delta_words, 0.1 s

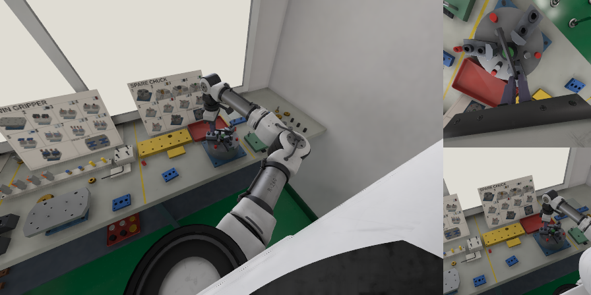R -42 482 546, -1 100 0, -24 0 -97, 7. Base. Head -26 49. Camera 1479, 0 75 66, 100 0 0

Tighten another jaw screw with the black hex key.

R right 3 up 6 away 1 tipaway 0 close 7 B500500500
